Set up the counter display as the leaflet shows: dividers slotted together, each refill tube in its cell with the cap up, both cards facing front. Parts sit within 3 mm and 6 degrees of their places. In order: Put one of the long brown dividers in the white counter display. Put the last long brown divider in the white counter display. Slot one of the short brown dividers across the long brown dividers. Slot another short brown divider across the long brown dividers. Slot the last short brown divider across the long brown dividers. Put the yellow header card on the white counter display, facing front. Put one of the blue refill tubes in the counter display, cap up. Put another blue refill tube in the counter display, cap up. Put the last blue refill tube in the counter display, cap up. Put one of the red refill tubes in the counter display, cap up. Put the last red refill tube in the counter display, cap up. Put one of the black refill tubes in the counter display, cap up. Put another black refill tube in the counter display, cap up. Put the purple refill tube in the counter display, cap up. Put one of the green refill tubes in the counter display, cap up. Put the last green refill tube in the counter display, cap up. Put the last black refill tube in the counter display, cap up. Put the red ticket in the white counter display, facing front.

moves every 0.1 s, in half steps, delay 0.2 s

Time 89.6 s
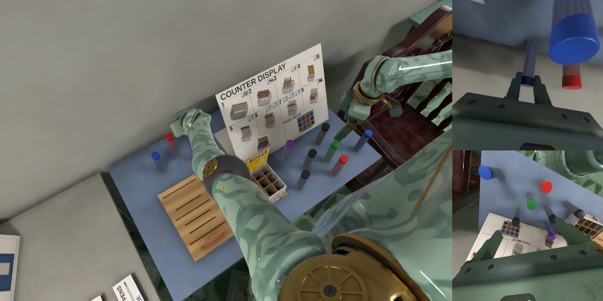C559 R588675374487599505463500407110e667611373 L458699395463572559415499447024e500622304

hold
R517502502500500500460 L498478501
R534506506501500502460 L498456501
R550508508501500502460 L499434498
R571514511501502502480 L501410498
R587516517 L499392498
R593518517501502504500 L501388498500502500500
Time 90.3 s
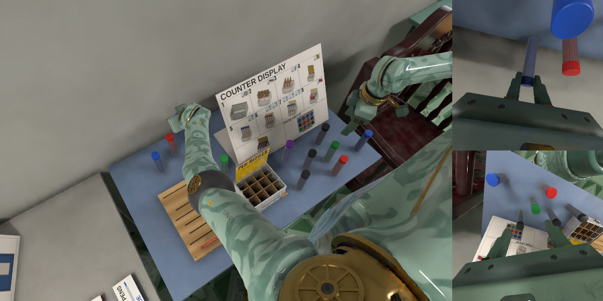C559 R596676376486599505463500407055e676605370 L458689395463572558415499447024e489626294

R588522514 L509390494
R578532513 L522396482500504500500e467492476
R556540510502500501500 L540412465500506500500e471502466
R526540504 L559438448500508500500e478516456
R506532498 L574462435500510500500
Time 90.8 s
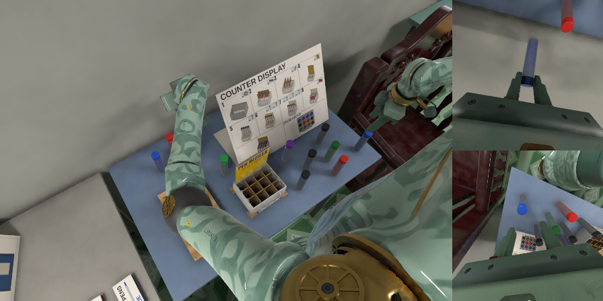C559 R618684380484599506461499408050e688592363 L462660392464572559414499449024e480625286

R499520498 L581480431500512500500
R500508500 L583490429498512501500
R500502500 L585494428498512501500
L585494428500512500500e503524456
L585494428499512498500
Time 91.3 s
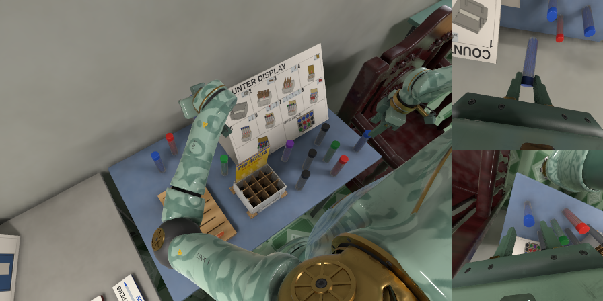C559 R620690380484598507461500408050e687594363 L482652374470572563409499458024e479634272

L585494428498512499500
L587494428498512501500
L587494428500512500500
L587494428499512498500e526526473
L587502430499512498500e528526474
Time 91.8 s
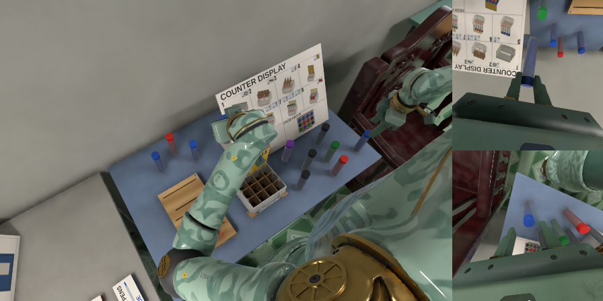C559 R620690380484598507461500408050e687594363 L505650354477572566405499468024e483640262

L586516434498514501500
L574542452498512501500
L551574483500508500500
L525596510499504498500e489496480
L507604525e484492494
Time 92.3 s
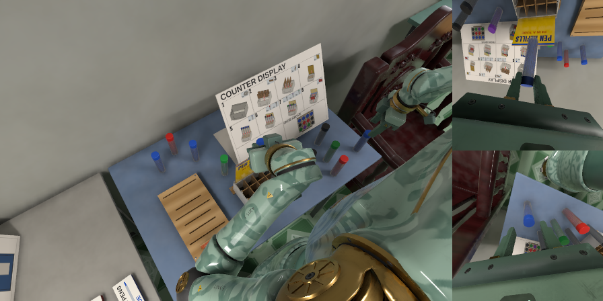C559 R620690380484598507461500408050e687594363 L524653339484572568403499478024e489646255

L495596530e488494501
L494574524e495496503
L496548516
L498528509
L499512504
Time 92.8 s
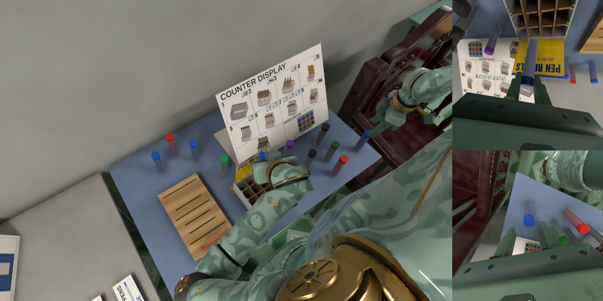C559 R620690380484598507461500408050e687594363 L527679344485572568402499479024e487645254

L501504502
hold
hold
hold
hold
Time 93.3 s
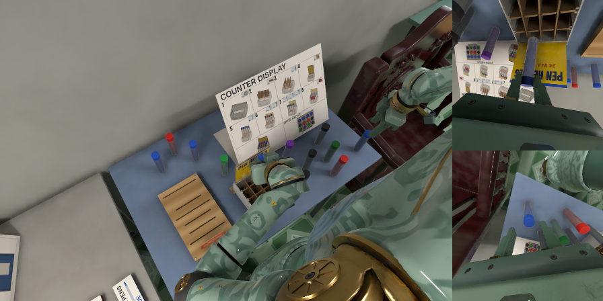C559 R620690380484598507461500408050e687594363 L527681345485572568402499479024e487645254

L499510504
L500522506
L501524504501502502500
L502520499
L499512498
hold
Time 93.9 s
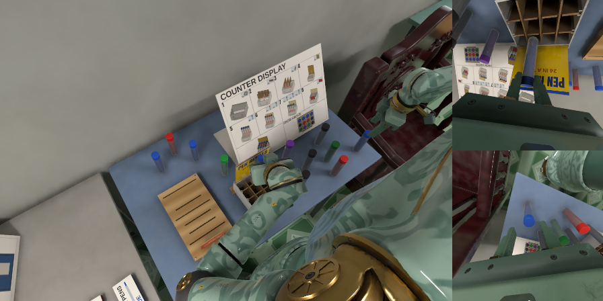C559 R620690380484598507461500408050e687594363 L527686346485572568402499480024e488646254

hold
hold
R503516495 L500514500
R504532491500502500500 L500530500
R502540493 L502540499
R501538496 L499540498e502502501
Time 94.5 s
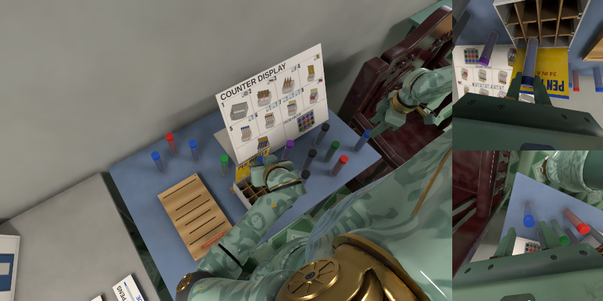C559 R620692380484598507461500408050e686596363 L527689346485572568402499480024e488646254

R501522498 L499538498e501500504
R500506500500500500460 L498534501
R500500500499500498460 L500520500
R500500500500500500465
R500502500500500500500
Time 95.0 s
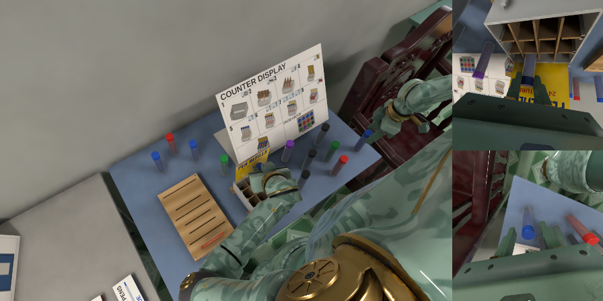C559 R621699379484598507461500408025e685600363 L527699346485572568402499480024e489646254

hold
hold
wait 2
L501500496
L500498494
L501500496
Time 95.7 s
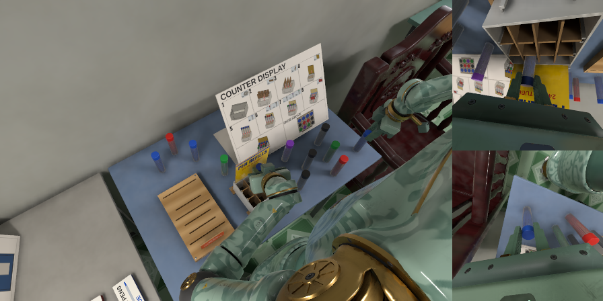C559 R620699379484598507461500408024e685600363 L527699346485572568402499480024e489646254

L500502500
hold
hold
R500474500 L501504502499500498515
R500446500 L501504502499500498505
R500420500 L500502500
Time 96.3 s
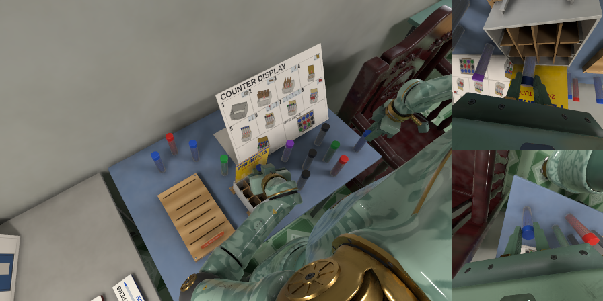C559 R621697379484599507461500408024e686599363 L527699345486572568402499480033e489646254

R498404499 L499494498
R486398495 L502472491
R470402489 L502444485
R445424479 L501420479e486492487
R422446471 L496404478e481490490
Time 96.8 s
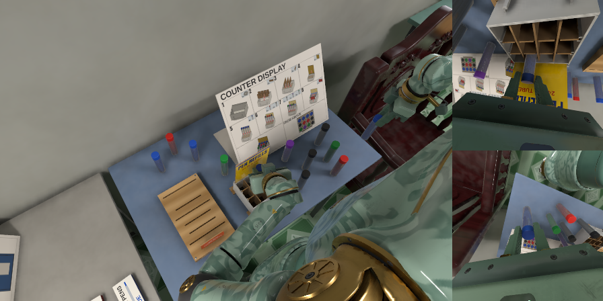C559 R618672378484598507461500408024e690585362 L527693344486572568402499480029e488646252

R407472468 L471408485496502501500e468480496
R400490466501500502500 L443422494492504500521e452466500
R398498464 L417456507487504499500e438452501
R397500463 L401488517485506498500
R397500463 L394506523485506498500
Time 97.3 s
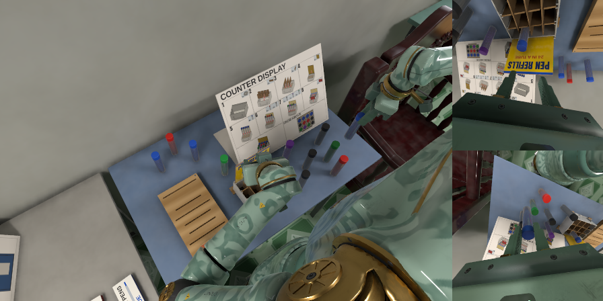C559 R594665369484598507461500408024e675605371 L516673341488576564402499483050e478639250

R400500464501500502500 L395512525485506498500
R400500464 L397514525485508500500
R402500463 L396512523485508500500
R401500462 L396514523485506498500
R399500462 L396514523485506498500
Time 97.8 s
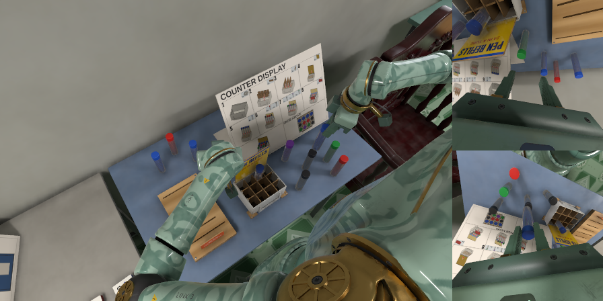C559 R567665360483598507461500408024e644621377 L488677348492584553401498489050e466626252

R400500464 L398514522487506497500
R405506467 L398514522487506497500
R417530476501500504500 L398514522485508500500
R433554488 L400514522485508500500
R458558498 L403518523485506500500
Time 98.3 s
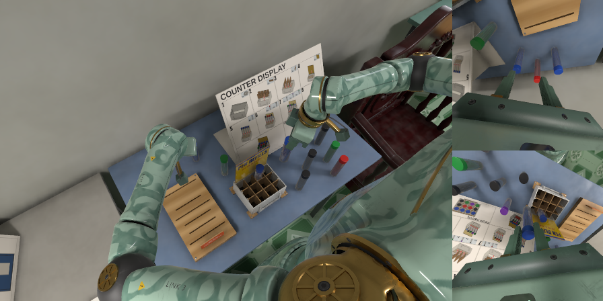C559 R541668351483598508461501408024e616626374 L460681354497591542400499495050e462619260

R479548506 L410526521487506499500
R493532506 L447540512492504500500
R499516502 L480548503
R502506499 L498536499
L501518498
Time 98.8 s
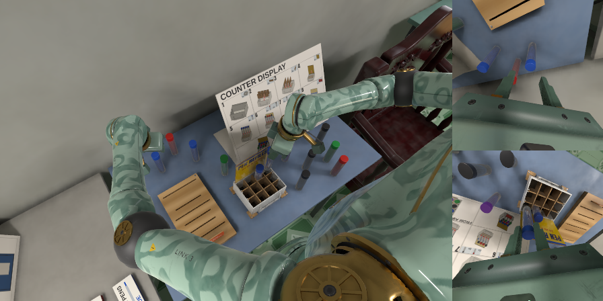C559 R534679351482598508461500408024e613631369 L441690358500594534400500500050e467618275

hold
hold
hold
hold
hold
R500512500 L498516499
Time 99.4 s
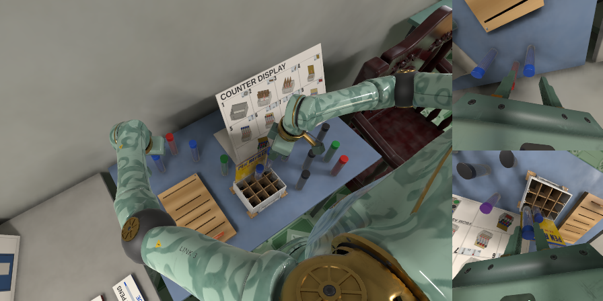C559 R534679351482598508461500408024e613631369 L441692358499594534400499500050e468619276

R498526499499498498500 L497530497
R498532499 L499536498
R499534498 L499532498
R501542498 L500520500
R502548499
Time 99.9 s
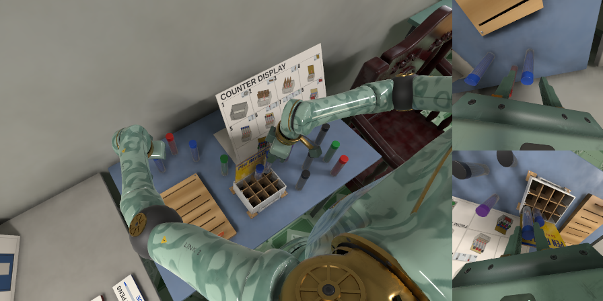C559 R534686351483598507462500408024e613634367 L441699358499594534400499500050e472621279

R502548499
R500544500 L502498499500500500460
R502526499 L502500499500500500460
R502508499 L500502500500500500460
L500502500500500500490
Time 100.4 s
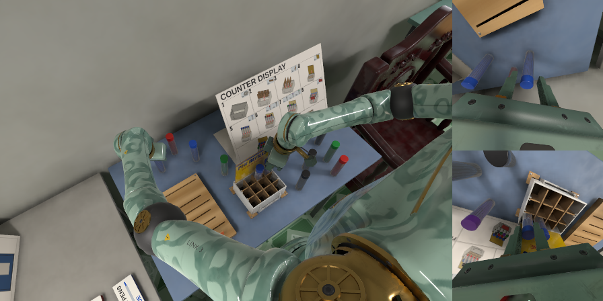C559 R534697351483598507462500408024e614637363 L441700358499594534400499500024e472621280

L500500500500500500490
L500500500500500500490
hold
hold
hold
R500500500500500500515 L503476497
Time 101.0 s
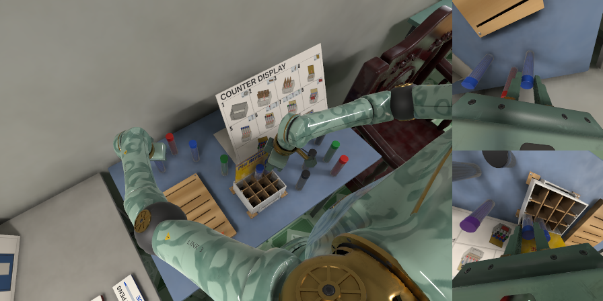C559 R534697351483598507462500408024e614637363 L441700358499594534400499500024e472621280

R500500500500500500505 L511450493
L536442478e458484434
R501494498 L566452460500500500500
R507472496 L586466449
R519448495500502500521 L592472447
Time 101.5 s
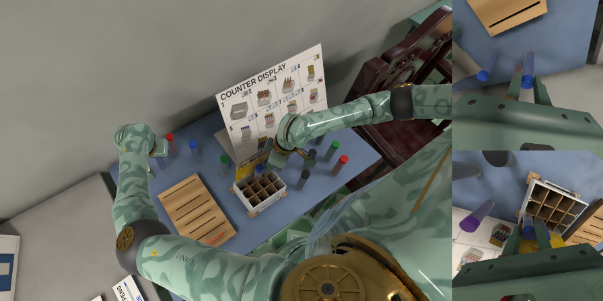C559 R534697351483598507462500408029e614637363 L448690354498594534400498499024e464619267

R549442498500506500500 L592478447499500498500
R577450501500510500500 L592478449
R599470505499514498500 L596478448
R609486507499518498500 L594478447500502500500
R614494508499518498500 L592480447
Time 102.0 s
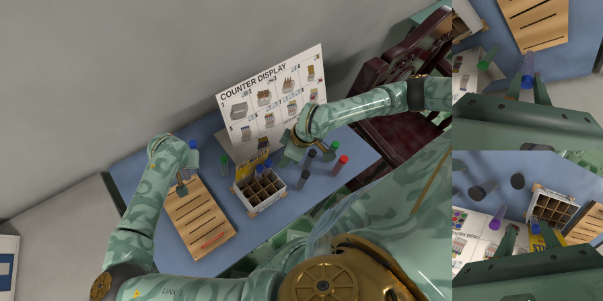C559 R549685351483598508455500411050e627634369 L473683340499594534400499499024e461618252

R614494508499518498500 L592480449500500500500
R614494510499518498500 L597478458
R612496510499518498500 L600478472
R610500509499518496500 L603480498500500500500
R601508509499516498500 L599484524502500499500
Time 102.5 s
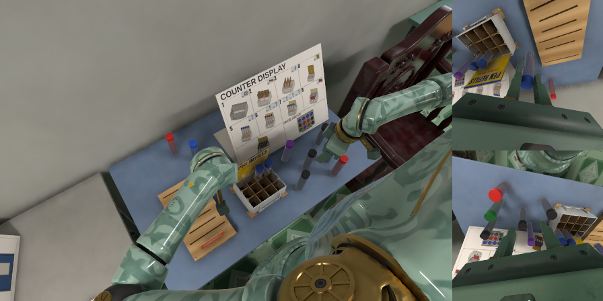C559 R579683354485598511441500419050e656626369 L498678329499594535400499499024e462621248

R566528506499510498500 L593492542
R527544501 L581502549
R504536501 L547522539
R500518500500500500500 L516536523
L503530510
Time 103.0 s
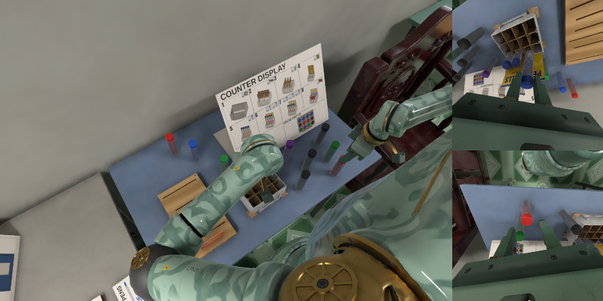C559 R593690355487599512435501424050e669621366 L520678338498594535400499499024e472630265

L499514502
L500504500
hold
hold
hold
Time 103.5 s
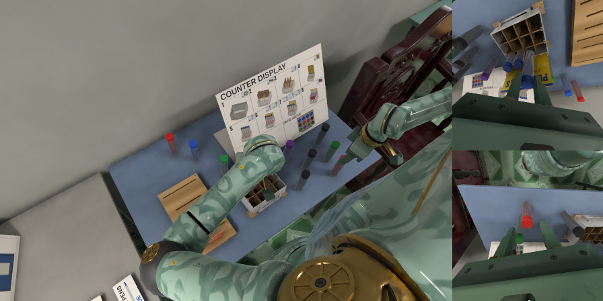C559 R593691355487599512435500424050e669621365 L520682340499593536400499499024e474631265

hold
L498512501499500498500
L496524501
L496532499499500498500
L498534499
L499540498
L502546499
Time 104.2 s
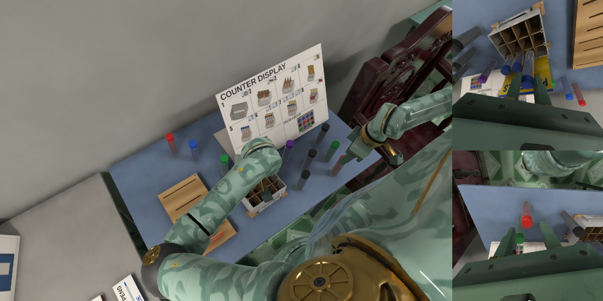C559 R593691355487599512435500424050e669621365 L519687340500594535400501499024e475633264

L500546500
L499542498500500500500
L499524498
hold
L500502500
